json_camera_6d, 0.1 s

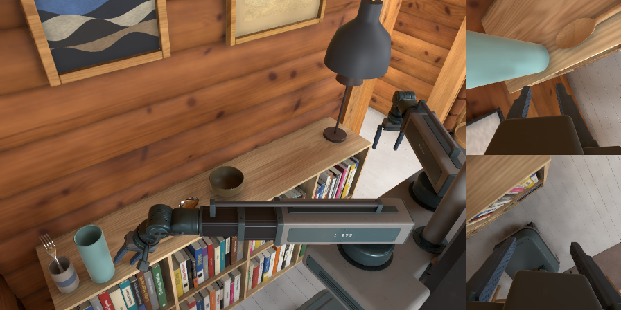R 654 -35 1502, -2 76 65, 100 5 -2, 80. L -311 303 1006, -55 59 59, 82 26 51, 36. Camera 1893, 2 -76 -64
{"right": {"position": [0.654, -0.035, 1.502], "rotation": [0.049, -0.646, 0.762, 0.999, 0.047, -0.023], "gripper": 0.080}, "left": {"position": [-0.311, 0.303, 1.006], "rotation": [-0.144, -0.768, 0.623, 0.822, 0.258, 0.507], "gripper": 0.036}}

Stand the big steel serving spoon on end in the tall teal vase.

{"right": {"position": [0.654, -0.035, 1.502], "rotation": [0.049, -0.646, 0.762, 0.999, 0.048, -0.023], "gripper": 0.080}, "left": {"position": [-0.283, 0.273, 1.045], "rotation": [0.024, -0.618, 0.785, 0.839, 0.439, 0.320], "gripper": 0.036}}
